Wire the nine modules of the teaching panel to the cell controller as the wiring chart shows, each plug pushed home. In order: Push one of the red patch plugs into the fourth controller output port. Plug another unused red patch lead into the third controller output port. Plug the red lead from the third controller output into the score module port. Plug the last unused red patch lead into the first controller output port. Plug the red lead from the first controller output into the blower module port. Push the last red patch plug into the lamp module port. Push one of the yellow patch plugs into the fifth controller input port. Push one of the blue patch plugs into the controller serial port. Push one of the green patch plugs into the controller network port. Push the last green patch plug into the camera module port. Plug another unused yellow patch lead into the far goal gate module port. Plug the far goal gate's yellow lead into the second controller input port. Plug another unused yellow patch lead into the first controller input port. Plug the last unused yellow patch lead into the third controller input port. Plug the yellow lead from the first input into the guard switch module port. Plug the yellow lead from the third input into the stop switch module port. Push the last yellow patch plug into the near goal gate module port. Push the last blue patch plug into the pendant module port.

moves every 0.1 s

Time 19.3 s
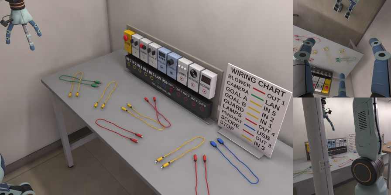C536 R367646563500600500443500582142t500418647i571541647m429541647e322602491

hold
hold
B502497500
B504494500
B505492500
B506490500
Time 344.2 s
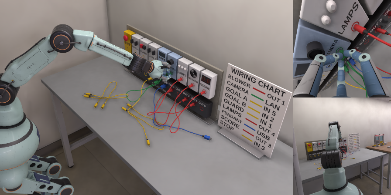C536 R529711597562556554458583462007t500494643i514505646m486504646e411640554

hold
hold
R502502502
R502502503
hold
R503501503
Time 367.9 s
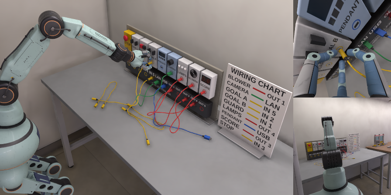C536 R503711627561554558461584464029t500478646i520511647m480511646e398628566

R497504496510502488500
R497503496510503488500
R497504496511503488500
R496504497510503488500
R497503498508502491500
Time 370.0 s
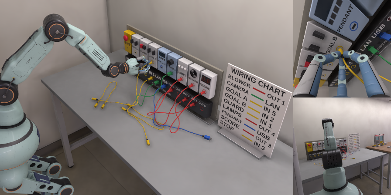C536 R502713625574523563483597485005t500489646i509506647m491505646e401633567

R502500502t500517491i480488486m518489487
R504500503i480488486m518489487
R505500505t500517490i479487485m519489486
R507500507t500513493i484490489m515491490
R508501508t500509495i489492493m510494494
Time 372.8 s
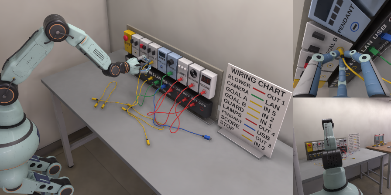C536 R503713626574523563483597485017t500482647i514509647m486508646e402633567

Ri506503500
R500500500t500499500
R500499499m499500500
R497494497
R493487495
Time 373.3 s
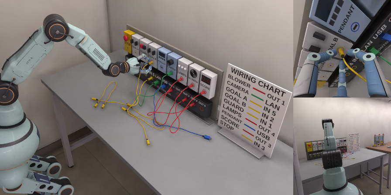C536 R502712625574523563483597485030t500477647i520512647m480511647e401632567

R489482492498498499500
R486482489497495498500t500501500m501500500
R483491489495491497500t500504499i495497498m505497498
R480501490493487496500t500501500i500499500m501500500
R479506491493485495500t500503499i496497499m504497499
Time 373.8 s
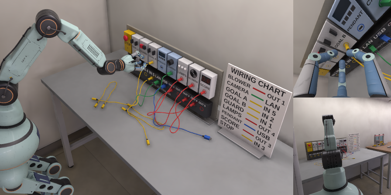C536 R493706620567524570490597476025t500479646i518510646m483510646e396625562

R478508492493484496500t500499501i502501501m499501501
R479508492493484496500t500503499i497498499m503498499
R481507492494484496500t500499501i501501501m499501501
R481507492494484497500t500503499i496498499m504498499
R482507492494484498500t500501501i499500501m500500501
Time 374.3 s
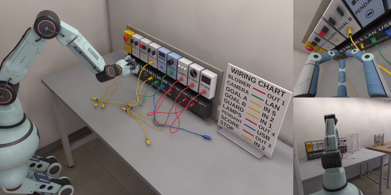C536 R482710616547529583506593464023t500480646i517510646m484510646e397625557

R481507493494483497500t500503499i497498499m503498499
R481506493495483497500t500499501i501501501m499500501
R481506493495484498500t500500501i500500501
R481506493495483498500t500499500i501500500m499500500
R483507493495483498500t500501500i499500500
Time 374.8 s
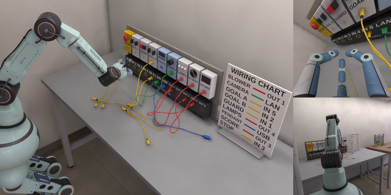C536 R470713613521537591523588459021t500481647i516509647m484509647e399626553

R485508494494484499500
R484511495494484500500
R484514494495483500500
R485514494495483500500m500500501
R485514494494484500500
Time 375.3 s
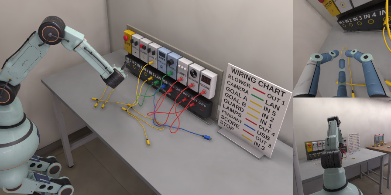C536 R460720609494546589537584459020t500482647i515509646m484509646e403630552

R484513495494484500500
R484512496494484501500t500501499i499499499m502500499
R485512496494484501500t500501500i500499500m501500500
R486512495494484500500
R486512495494484501500
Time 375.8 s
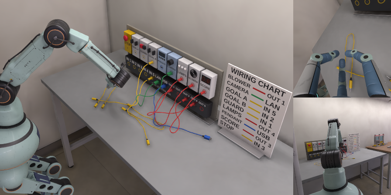C536 R451727606469555577548579463018t500483647i515509646m485509647e407634553

R486512495494484501500
R486512495494484501500
R487511496493484501500i499500500
R487512497493484501500
R488511497493484501500
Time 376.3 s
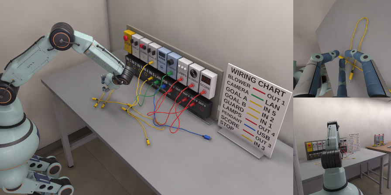C536 R443734603447563557557576470018t500483647i515508646m485509647e410639558

R487511497493484501500
R487512497493485502500
R487512497493485502500
R488514497493485502500t500501499m502499499
R490519498494488502500t500501500m501499500
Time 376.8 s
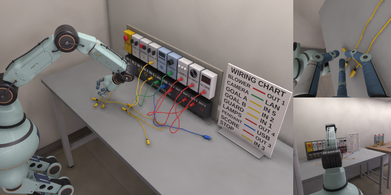C536 R436741600432566531563575478017t500483647i514508646m485509647e412645564

R493522499496492501500
R496520499
R499516500
R500508500
hold
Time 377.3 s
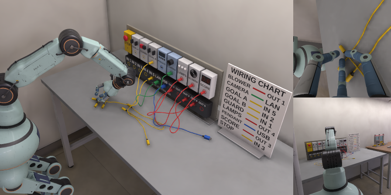C536 R434750600429567523563575479016t500484647i514508646m486508647e415651567

hold
R500500500
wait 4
R488503503500502500500
R478505506500505500500
R481507505500504500500
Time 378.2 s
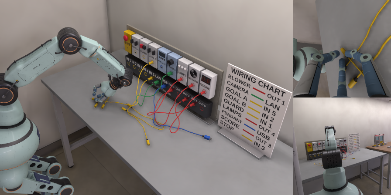C536 R429751601430567526563574477016t500484647i514508646m486508647e413648568

R490508503
R496509501
R499509500
R500509500
R501508500m500504500
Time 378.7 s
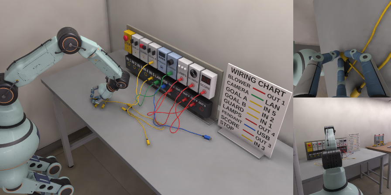C536 R426755602431567527562574476014t500484647i514506646m486502646e414649568

R501507500500500500500m499506501
Ri501505502m500510501
Rm499512502
Ri501507503m499514503
Ri502508503m499515503
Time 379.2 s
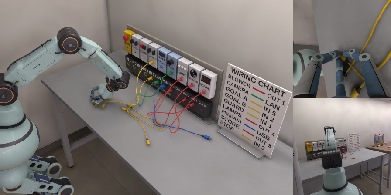C536 R426756602431567526563574475013t500484647i513503645m486499645e414649569

Ri502509503m499517503
Ri502510503m499517503
R500505500i502511503m498518503
R501504499m498519503
R502503499i503511504m497517503
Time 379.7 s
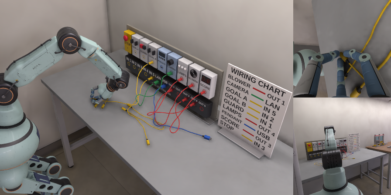C536 R426755602431568526563574475014t500484647i513505646m486503646e413649569

R503504498i503512503m498518503
R503505498m498518502
R503505498m498519502
Ri503511502
Rm497519502
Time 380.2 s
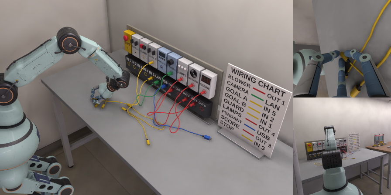C536 R427754602431568526563574475015t500484647i514508647m487506646e414649568

hold
Rm496519502
Ri502510502
Rm496520503
hold
Ri502510502
Rm496520502
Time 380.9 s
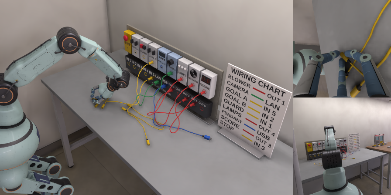C536 R427754602431568526563574475016t500484647i514508647m486507647e414649568

hold
R502506499t500498500i504511502m494521502
R502504499
R502501499m493521502
R503499498i505509502
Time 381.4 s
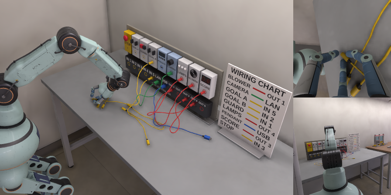C536 R427753601431567526563574475022t500482647i515512647m485513646e413648568

R503498498
Ri503505501m495515502
Rm495510502
R501502500i500502500m495508502
Ri500501500m495507502
Ri499500500m496506502
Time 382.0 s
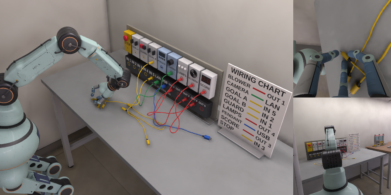C536 R428753601431567527562574476027t500482647i517516648m484517647e413648568

Ri499499500m496505502
Ri499498500m497504502
Ri499497499m497502502
Ri500494499m498504502
Rm499503502
Rm499502502
